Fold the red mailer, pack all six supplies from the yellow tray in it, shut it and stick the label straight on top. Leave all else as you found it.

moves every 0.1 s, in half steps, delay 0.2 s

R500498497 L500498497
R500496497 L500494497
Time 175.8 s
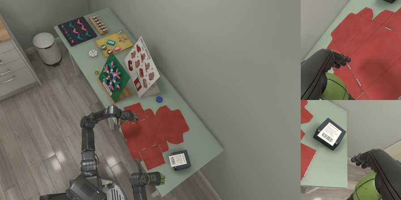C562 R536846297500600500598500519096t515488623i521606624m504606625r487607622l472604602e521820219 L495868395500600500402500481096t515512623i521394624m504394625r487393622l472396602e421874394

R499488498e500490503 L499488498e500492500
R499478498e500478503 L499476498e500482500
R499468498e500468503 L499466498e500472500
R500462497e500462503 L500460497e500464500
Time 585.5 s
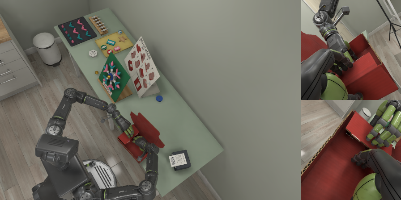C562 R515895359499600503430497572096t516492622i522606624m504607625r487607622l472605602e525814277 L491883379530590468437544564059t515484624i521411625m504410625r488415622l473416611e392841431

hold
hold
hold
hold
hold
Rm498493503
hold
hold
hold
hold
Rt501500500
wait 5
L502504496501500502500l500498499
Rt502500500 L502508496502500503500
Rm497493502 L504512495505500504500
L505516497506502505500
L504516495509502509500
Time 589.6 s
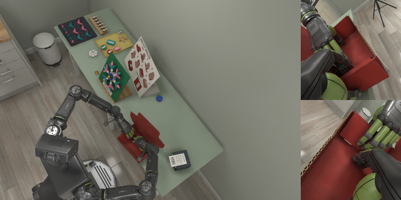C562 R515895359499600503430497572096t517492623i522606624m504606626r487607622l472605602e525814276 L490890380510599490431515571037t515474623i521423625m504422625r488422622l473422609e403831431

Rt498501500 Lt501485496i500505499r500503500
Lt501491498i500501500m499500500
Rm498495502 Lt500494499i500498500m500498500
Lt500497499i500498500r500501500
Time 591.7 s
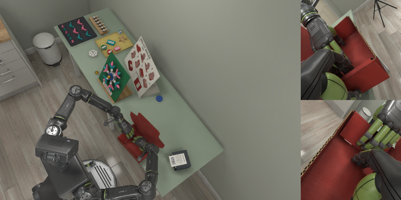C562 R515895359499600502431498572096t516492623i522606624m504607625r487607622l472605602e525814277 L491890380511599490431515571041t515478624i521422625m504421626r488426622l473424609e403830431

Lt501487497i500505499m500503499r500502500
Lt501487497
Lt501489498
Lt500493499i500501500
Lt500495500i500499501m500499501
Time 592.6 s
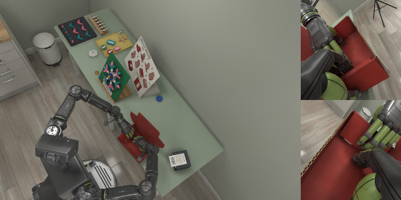C562 R515895359499600502431498572096t516492623i522606624m504606625r487607622l472605602e525814277 L490890380511599490431515571038t515476625i521424626m504423625r488427622l473424609e403831431

Rt498500500
L503502498501500502500t501493499i500501500m500501500
L502502499503500505500t501487497i500505499m500502499
L502504499506500508500t502479495i499509499m500504499r500502499
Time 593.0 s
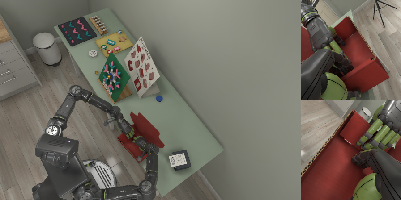C562 R515895359499600502431498572096t516492623i522606624m504607625r487607622l472605602e525814277 L491890380511599489431515571040t515478625i521423625m504422625r488427622l473424609e403831431

L503504498509500509500t503470490i499514498m500507499r500503499
L503504498510502510500t504465486i499516496m500508498r500504499
L505502497510500510500t504467486
L505500497507500507500t504468486i500514496m500507499r500504500l500505500
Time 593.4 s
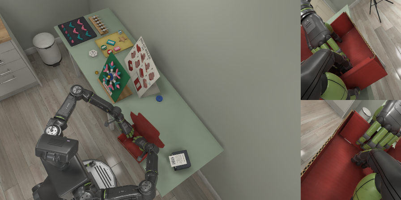C562 R515895359499600503430498572096t515491623i522606624m504606625r487607622l472605602e525814276 L490891381505600495430507571026t515470623i521430625m504428624r488429621l473424609e405829431

Rt501500501 L502498496506500505500i500515496
Rm498498502 L500500497505500504500t504469486i500516496m500506499r500503500l500504500
L502500496502500503500t503470486r500504499
Rt501499499m498499502 Lt503473487i500514496
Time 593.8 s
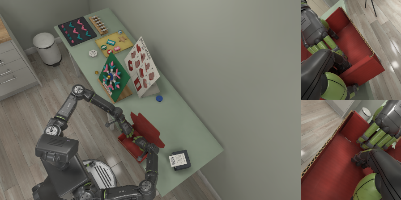C562 R515895359499600503431498572096t514492623i522606624m504604625r487607622l472605602e525814276 L489891381499600501430499572017t515464622i521433624m504432624r488432621l473429609e408826430

Rt502498499 L502500496501500502500t503476489i500512497m500503499
Lt502479491i500509497m500502499r500502500
Rt502500500m498499503 Lt502481493i499508498m500501500r500501500
Rm498499502 Lt501482493i499507498
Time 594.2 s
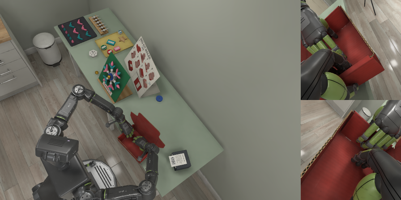C562 R516895359499600503430498572096t515491623i522606624m504605625r487607622l472605602e525814276 L489891381498600502430497571015t515464623i521434624m504433623r488434621l473429609e409825430

Lt501483494i500506499
Rm497499502
Lt502484494m501500500
Rm497500502 Li500505499
Lt501485495
Rm497500501 Lm500501500
L502500496t501482493i500508498m499503499l500503500
hold
Lt501482494
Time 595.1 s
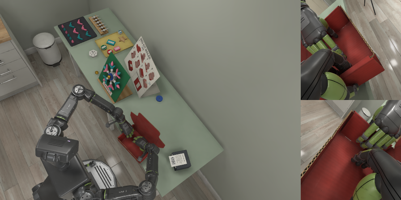C562 R516895359499600503431497572096t516492623i522606624m504606626r487607622l472605602e525814276 L489891381498600502430497571016t515465623i521434624m505433624r487434621l473429609e409825430

Li500507499
Rm497501501 Lt501483494
Li500506499
Lt501485495m500502500
Rt500501500 Lt501486495i500505499
L502500499t502475490i499511497m501505499r500503499
L500500500t504467484i499515495m501507498r500504499
L498500501i499516495
L498500501t504467483i500517494m500508497l500502500
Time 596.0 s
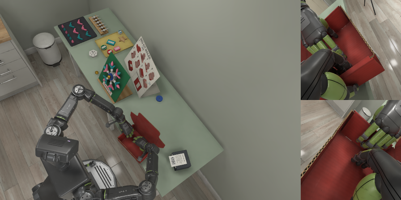C562 R516895359499600503430498572096t516492623i522606624m504606625r487607622l472605602e525814276 L489891381498600502430497571016t515465623i521434625m504434624r487434621l473432609e409825430

L499498498t504469485r501503499
Lt503472486m500505499r500502500l500503500
Rt500501500 L504496495i499513495
hold
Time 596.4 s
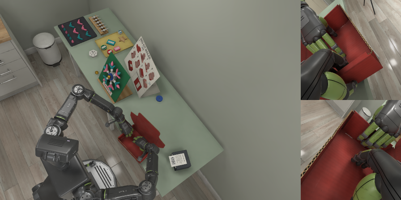C562 R516895359499600503430498572096t516491623i522606624m504606625r487607622l472605602e525814276 L488891382497600502430497571004t515458622i521439623m504438622r488438620l473434609e408825430

Lr500502500
Rm498501501 Lm500505498
hold
Rm498502502 Lr501503499
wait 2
Li499513496r500503499
hold
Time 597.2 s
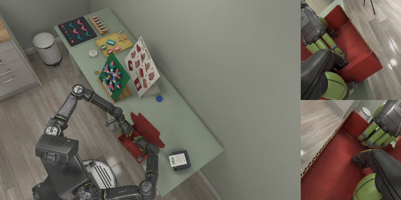C562 R516895359499600503431497572096t516492623i522606624m504606625r487607622l472605602e525814276 L488891382497600502430497571004t515458622i521439623m504439623r488439620l473435609e408825430

Rm497502501 Lt503473486
Li500513495m500506498
hold
hold
Lr500503499
hold
Lr500504499
Lt504473486m501506497
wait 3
Rm497502500
hold
Lt503474487i500512496r501504498
hold
hold
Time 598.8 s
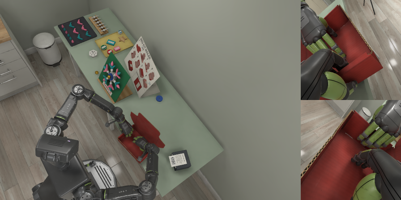C562 R516895359499600502431498572096t516492623i522606624m504606625r487607622l472605602e525814276 L488891382497600502430497571004t515458622i521440624m505439623r487439621l473435609e408825430

hold
Rm497502502
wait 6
Lm500506497
hold
Li499511496r500504498
hold
hold
L502500496
L504504495t503474488
L504508495
L504512495m500506497
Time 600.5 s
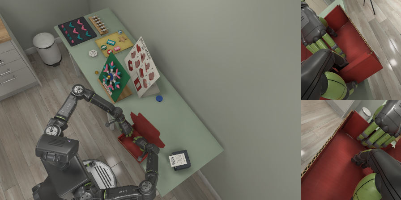C562 R516895358499600503431498572096t516492623i522606624m504606625r487607622l472605602e525814276 L488891382498600502430497571004t515459622i521440624m505440623r488440620l473435609e408825430

L504514495t503474487
L504514495
Lt505469483i499512495m500503500r500501501
L504514495
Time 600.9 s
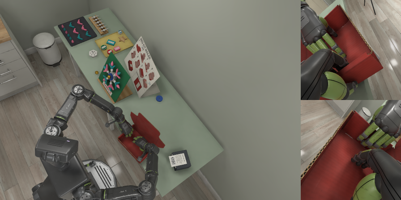C562 R516895358499600503431498572096t515492623i522606624m503606625r487607622l472605602e525814276 L488891382498600502430497571004t515459623i521441624m505440622r488440620l473435609e408826430

hold
Lr500503499
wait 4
Rm498503501
hold
hold
hold
Rm499504501 L505510494
L505506494t503478490i499508497m500502499r500502500
L505502494t501492497i500503499m500501500r500501500
L505500494t500501500i500499500m500499500r500499500l500499500
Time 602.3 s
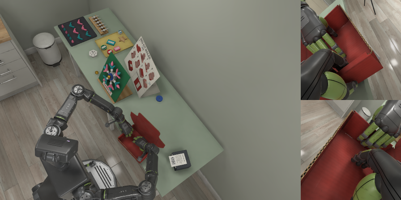C562 R516895358499600503431498572096t515492623i522606624m504606625r487607622l472605602e525814276 L488891382498600502430497571004t515459623i521440624m505439623r487440621l473435609e408826430

L504496495t500503500i500497500m500497500r500497500l500497500
L502492496t500503499i500495500m500494500r500494500l500494500
L502492499t500514500i500490501m500491501r500491500l500492500
L502492499t501516500i500493501r500492500
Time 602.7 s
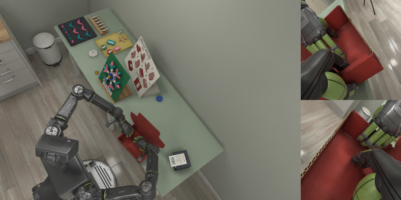C562 R516895358499600503431498572096t516493623i522606624m504607625r487607622l472605602e525814276 L489891382498600502430497572009t515463624i521439624m505438623r487439621l473434609e408825430

Lt500513501i500495501m500496502
Lt500504501r500498501
Rm498502501
Lt500498500
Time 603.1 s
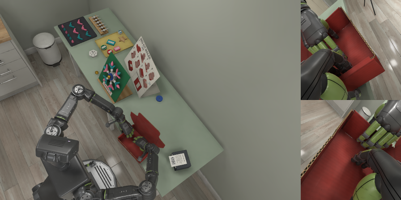C562 R516895358499600502431498572096t516493623i522606624m504607625r487607622l472605602e525814276 L489890381498600502430497572033t515478624i521430625m505430624r487429621l473427609e409825430

Rm497502501 Lt500499500m499499500
Rt499499500m497501501
L497498502
Li500499500
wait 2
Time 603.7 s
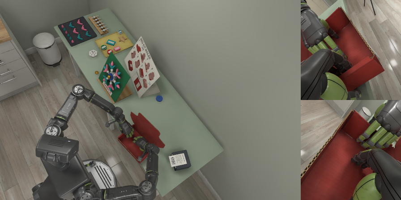C562 R516895358499600502431498572096t516493623i522606624m504607625r487607622l472605602e525814276 L489890381498600502430497571034t515478624i521429625m504428625r487429622l473426609e408825430

hold
hold
hold
hold
Rm497501501
hold
hold
hold
hold
hold
Rt499500500
hold
hold
Rm498500502
hold
hold
Rm498500501
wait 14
Rm498499502
hold
hold
hold
hold
hold
hold
hold
Rt498500500
hold
hold
hold
hold
hold
hold
Rt499500500
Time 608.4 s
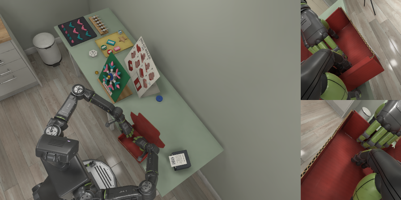C562 R516895359499600503431498572096t516492623i522606624m504607625r487607622l472605602e525814276 L489890381498600502430497571034t515478624i521429625m504428625r487429622l473426609e408825430

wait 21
Rm499500502
hold
hold
hold
hold
Rm498500502
hold
hold
hold
Rm498500501
hold
hold
hold
hold
Rm497499501
hold
hold
hold
Rt500501500
Rt500500499
Rt500501500
Rt500501500
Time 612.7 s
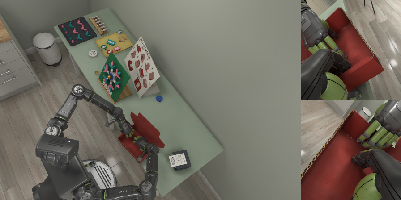C562 R516895358499600502431498572096t515492623i522606624m504607625r487607622l472605602e525814276 L489890381498600502430497571034t515478624i521429625m504428625r487429622l473426609e408825430

Rt500500501
Rm498499502
hold
hold
hold
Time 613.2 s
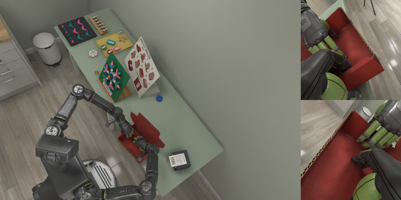C562 R516895359499600502431498572096t515492623i522606624m504606625r487607622l472605602e525814277 L489890381498600502430497571034t515478624i521429625m504428625r487429622l473426609e408825430

hold
Rt500501500
hold
Rt500500499
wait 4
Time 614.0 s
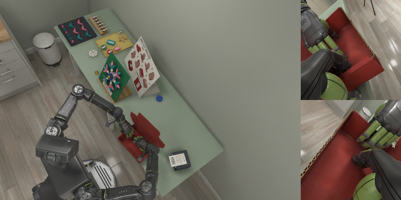C562 R516895358499600503431498572096t515492622i522606624m504607625r487607622l472605602e525814276 L489890381498600502430497571034t515478624i521429625m504428625r487429622l473426609e408825430

hold
hold
hold
hold
hold
hold
hold
hold
Rt501500500
hold
hold
hold
hold
hold
hold
hold
hold
Rm498498502
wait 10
Rt500501500
hold
hold
R496516498 L498492501499500498500r500499500l500499500
R496506498 L498482501497500495500t500501500i500499500m500499500r500498500l500498500
R494494499t500498501m498498502 L498470501493500493500
R494480499i500499501m498496502r500499500l500499501 L496464501493502493500t500502500i500498500m500499500
R494462499499500498500t499497501i500500501m499497501r500500499 L496460501491500491500
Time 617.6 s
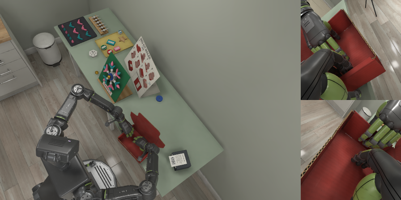C562 R516894358499600502431498572096t516492622i522606624m503607626r487607622l472605602e525813276 L489887382500600500430500572035t515478624i521428625m504428625r487427622l473425609e407825430

R495448496502500503500i500499501m501500499r500499500 L496458501491500491500t500502500i500498500m500498500r500499500l500498500
R497440492506500505500m502502498 L494458502491500491500
R500438490507500507500t500501500i500499500m502501498 L494462502490500490500t500502500i500498500m500497500r500497500l500497500
R501440487509500509500 L496470501487498489500t500502500
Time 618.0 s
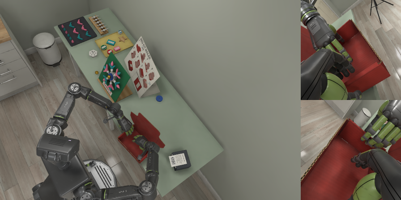C562 R515886358498600502431498572096t515488623i521605625m503604627r487606621l472603603e525809275 L489879382506600493431509571039t515480624i521426625m504426625r487426622l473424609e402824432

R499446488510502510500t500502501i500499501m500499500r500498500l500499501 L496476501486496488500t500503500i500497500m501497500r500497500l500497500
R504456485514504512500m500499500 L494480502487494485500
R507464483519504516500t500502501i500498501m500498500r500498500 L492482503486494483500t500504500i500497500m500497500r500497500l500497500
R509474479521506519500 L494486502484494484500
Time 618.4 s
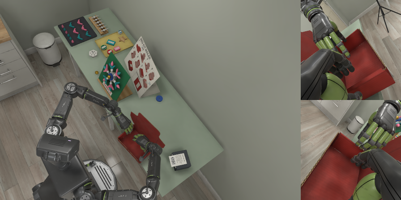C562 R515874356492599509432488572096t515490624i521604625m504604625r487604622l472603603e525806268 L488873382515598485431522569044t515483624i521423625m504423626r487423622l473420609e396825433

R511480477522508521500t500502501m501500500r500498500l500499500 L496486501484494484500t500504500i500497500m500497500r500496500l500497500
R514480478522508521500t500506501i500499500m500499500 L495486503486494483500t500502500
R514478478524508520500t500502500i500498500m500497500r500498500 L493488505487494485500t500503500i500497500m500497500r500497500l500497500
R512482479522510517500t500504501m500498500 L492488503488492486500
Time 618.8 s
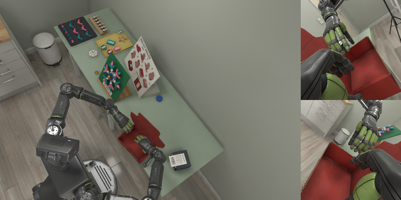C562 R517868353479594526439467572095t515492624i521602626m504603625r488602622l472599605e525812257 L488869383528593475431538562051t515487624i521420625m504420626r487419622l473417609e388829433

R509486479518514514500t500510501i499496501m500496500r500498500l499502499 L493488500489488488500t500502500i500497500m500498500r500498500l500498500
R504488482514522510500t500501500i500499500m500499500r500499500 L493490500493484490500
R504490485509526506500t500503500i500498500m500499500r500498500l500502499 L494490499494482492500t500502500m500498500r500498500l500499500
R502492486508528504500t500497499i500501499m500499500r500499500l500502499 L496492498497480495500
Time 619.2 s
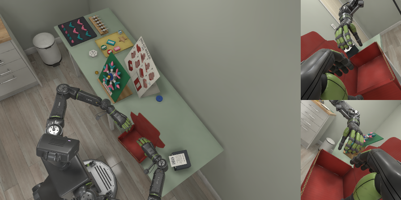C562 R520864349471586542450450571083t515501626i521598626m504599625r488600622l472597606e524819246 L487867383539587470431549553057t515489624i521417625m504417626r487417622l472414609e381832433

R504492488507528503500t500496499i500500499 L498492497498480497500
R501494492504518502500 L499494498498486497500e497466502
L499496498e507462503
Le510466503
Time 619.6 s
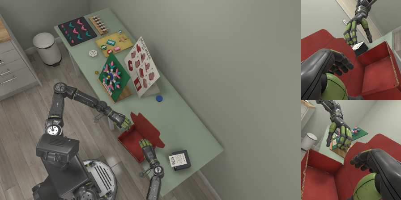C562 R521863347479583551467445576086t515497625i521598625m504598625r488599622l473597606e521820236 L487865383546585474426553542059t515490624i521416625m504416625r487415622l472413609e377828433

Re500500503 Le508472501
Re500498500 Le507474500
Re500500503 Le507476500
hold
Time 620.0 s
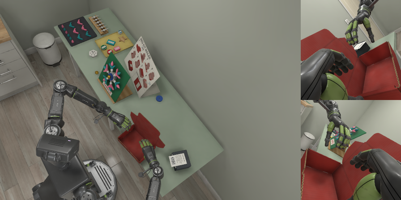C562 R521863347479583552467444576087t515496624i521598625m504598625r488599622l473597606e521820235 L487865384547584474426554540059t515490624i521416625m504416625r487415622l472413609e379821434

Le504484499
hold
Le504484499
R499496496500504500500t500501500m500499500r500499500l499501500 L499498498502498499500t500501500i500499500m500499500r500499500l500499500
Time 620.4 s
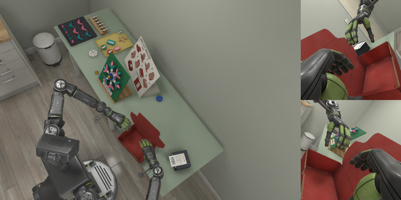C562 R521863347479583552467444576087t515496624i521598625m504598625r488599622l473597606e521820235 L487865384547584474426554541059t515490624i521416625m504416625r487415622l472413609e380817433

R500496493503516500500 L497496500500490497500
R500494490507526503500i500498500r500498500 L496494498498482497500t501502500i500498500m500499500r500498500l500498500
R500494486507530503500i500499500m500499500 L495492496498478497500m500499500l500500501
R500494486506530501500t500501500i500498500r500498500l500499500 L495492496499478496500t500502500i500498500m500498500l500499500
